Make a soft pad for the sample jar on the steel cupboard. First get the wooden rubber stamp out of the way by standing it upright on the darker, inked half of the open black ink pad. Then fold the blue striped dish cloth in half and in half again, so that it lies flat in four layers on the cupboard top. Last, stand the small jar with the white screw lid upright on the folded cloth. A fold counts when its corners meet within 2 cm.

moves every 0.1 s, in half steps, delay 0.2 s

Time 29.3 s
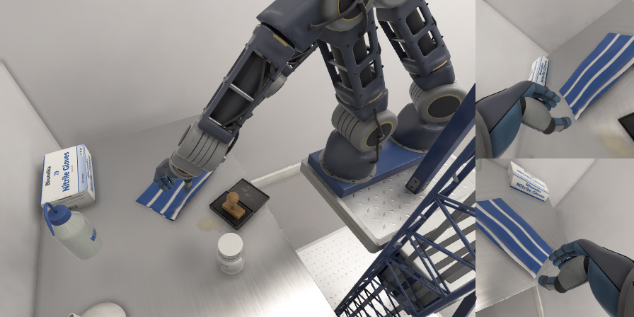C545 R489629405495600492412500548032t512517604i518561606m503561606r490561602e580539421 L461628351500600500588500452032t513483604i517438606m503438606r489438602e536529367

hold
hold
R501500498
L501500498
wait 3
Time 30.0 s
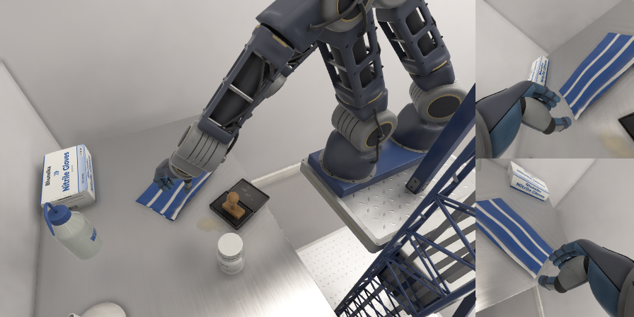C545 R489630405495600492412500548032t512517604i518561606m503561606r490561602e580539421 L460628351500600500588500453032t513483604i517438606m503438606r489438602e536529367

R485512484502482501500t500496501i500504500m500504500r500504500 L487510521500520500500t500504500i500496500m500496500r500496500
R465524469503462500500 L471522543500542500500
R461528469503452500500t500497500 L463528550499552502500t500503500
R465522474503450502500e468542541 L466524549500554503500
R468520479503450502500r500501500 L471518543502556501500
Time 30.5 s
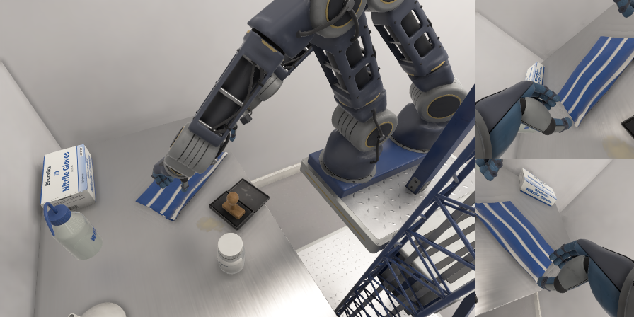C545 R485632402496600492407499536037t512514605i518564606m503564606r490564602e576542423 L457631356501600500580500440038t512486604i517435606m503436606r489435602e531532366

R469518482504450501500 L474516538500556500500
R471518481504448501500 L475514534500556500500
R473518483503448502500 L475514534500556500500
R474518481503450502500 L475514534500556500500
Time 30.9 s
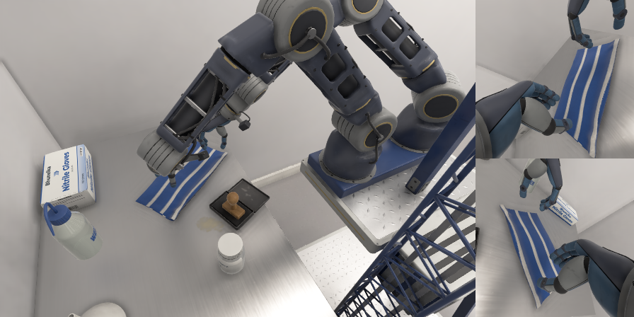C545 R476638397499600494400498493039t512513604i518565606m503565606r490566602e567556436 L449636367500600500543500410040t512487604i517434606m503435606r489434602e518543365

R472520477503450502500 L477514535502556501500
R472522474503448502500 L478514536502556501500
R473522473503448502500 L480518537500556500500
R475522469503448502500 L487524545500556500500
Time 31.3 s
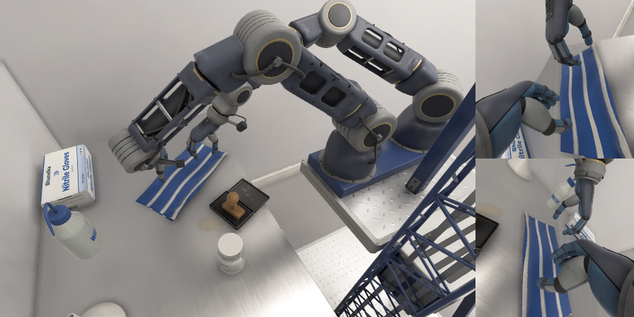C545 R470643392500600496410498457039t512513604i518565606m503565606r490566602e560576445 L443640375500600500501500400040t512487604i517434606m503435606r489434602e508554366

R477524463504450501500 L496532549500554500500
R482534464503460502500 L510542550500544500500
R485544467503472502500 L521552545502532501500
R493546475502484501500 L520552530502518501500
